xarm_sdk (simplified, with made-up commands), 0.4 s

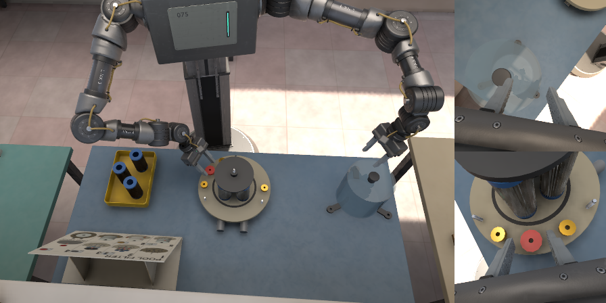R 391 -47 84, 33 47 -82, 82 -57 0, 54. L 520 531 244, 8 -34 -94, -97 -23 0, 57. Base. Camera 1050 -32 1319, -50 5 -86, 13 99 -2
right.set_servo_cartesian([391.4, -46.7, 84.1, 180.0, -34.8, 55.0])
right.set_gripper_position(416)
left.set_servo_cartesian([519.8, 530.5, 243.8, 179.8, -20.3, -76.5])
left.set_gripper_position(444)
base.move(0.0, 0.0, 0.0)

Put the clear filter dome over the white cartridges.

right.set_servo_cartesian([393.6, -43.8, 64.0, 180.0, -34.8, 55.0])
right.set_gripper_position(362)
left.set_servo_cartesian([576.1, 540.1, 243.7, 180.1, -20.1, -76.0])
base.move(-0.1, 0.0, 0.0)
